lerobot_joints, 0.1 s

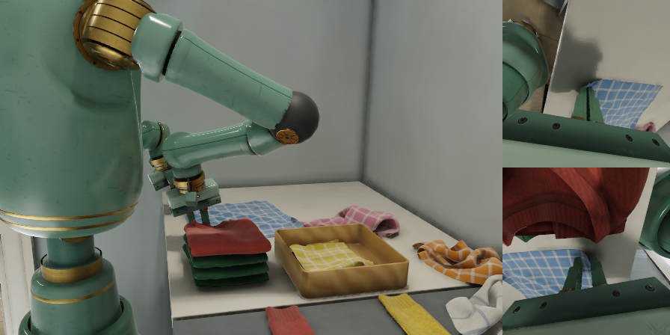R joints 68 31 -120 129 57 -93 67, 265 -110 822, 22 4 -97, -94 27 -20, 16. L joints 3 21 -38 122 43 -104 -29, 332 102 821, 31 -19 -93, 90 -25 35, 2. Torso joints 379. Base. Camera -233 -977 1222, 58 78 -24, 81 -59 1
{"right_j1.pos": 68.2, "right_j2.pos": 31.1, "right_j3.pos": -119.6, "right_j4.pos": 128.9, "right_j5.pos": 57.4, "right_j6.pos": -92.7, "right_j7.pos": 66.9, "right_grip.pos": 15, "left_j1.pos": 2.6, "left_j2.pos": 21.1, "left_j3.pos": -38.1, "left_j4.pos": 122.5, "left_j5.pos": 43.3, "left_j6.pos": -103.7, "left_j7.pos": -29.4, "left_grip.pos": 2, "t1.pos": 379.0, "forward.pos": 0.0, "left.pos": 0.0, "turn_left.pos": 0.0}

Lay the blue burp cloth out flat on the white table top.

{"right_j1.pos": 72.7, "right_j2.pos": 28.5, "right_j3.pos": -124.5, "right_j4.pos": 129.2, "right_j5.pos": 57.4, "right_j6.pos": -89.8, "right_j7.pos": 70.3, "right_grip.pos": 27, "left_j1.pos": 2.6, "left_j2.pos": 21.0, "left_j3.pos": -38.1, "left_j4.pos": 122.5, "left_j5.pos": 43.4, "left_j6.pos": -103.9, "left_j7.pos": -29.4, "left_grip.pos": 0, "t1.pos": 379.0, "forward.pos": -0.1, "left.pos": 0.0, "turn_left.pos": 0.0}
